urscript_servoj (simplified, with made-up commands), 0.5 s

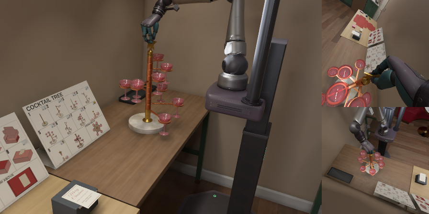R joints 60 26 64 87 13 69 -76, 504 12 494, -1 1 -100, 32 95 1, 0, tips 14 37 124, 23 49 125, 4 52 125, -10 42 56, -21 41 51. Torso joints 782. Base. Camera -151 1326 775, 37 -84 -41, -90 -42 6
servoj([1.0458, 0.4558, 1.1141, 1.5174, 0.2300, 1.2128, -1.3223])
rq_move(255)
set_thumb([0.014, 0.037, 0.124])
set_index([0.023, 0.049, 0.125])
set_middle([0.004, 0.052, 0.125])
set_ring([-0.010, 0.042, 0.056])
set_little([-0.021, 0.041, 0.051])
set_torso([0.782])
set_base([0.000, 0.000, 0.0000])

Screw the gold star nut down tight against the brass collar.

servoj([1.1271, 0.2644, 1.0783, 1.6622, 0.3490, 0.9900, -1.0965])
rq_move(254)
set_thumb([0.020, 0.069, 0.108])
set_index([0.019, 0.034, 0.118])
set_middle([0.005, 0.037, 0.116])
set_little([-0.021, 0.042, 0.051])
set_base([0.000, 0.000, 0.0005])
